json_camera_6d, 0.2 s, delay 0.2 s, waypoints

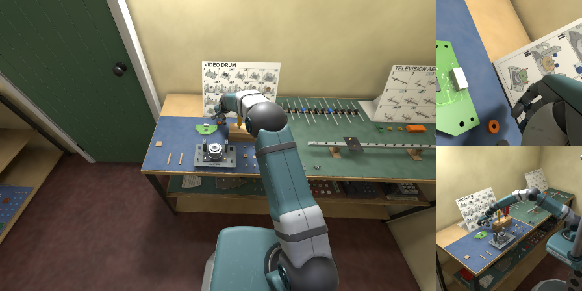R 17 -141 986, 15 61 78, -41 -68 61, 22, tips 17 22 106, 17 74 108, 6 44 74. Base. Head 10 53. Camera 729, 0 -60 -80
{"arm": {"position": [0.017, -0.141, 0.986], "rotation": [-0.900, 0.409, -0.150, -0.410, -0.678, 0.610], "gripper": 0.022, "thumb": [0.017, 0.022, 0.106], "index": [0.017, 0.074, 0.108], "middle": [0.006, 0.044, 0.074]}, "base": [0.000, 0.000, 0.000], "head": [0.177, 0.923]}

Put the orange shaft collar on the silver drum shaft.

{"arm": {"position": [0.019, -0.140, 0.991], "rotation": [-0.906, 0.403, -0.131, -0.403, -0.722, 0.562], "gripper": 0.018, "thumb": [0.017, 0.023, 0.107], "index": [0.017, 0.069, 0.108], "middle": [0.006, 0.044, 0.074]}, "base": [0.000, 0.000, 0.001], "head": [0.174, 0.923]}
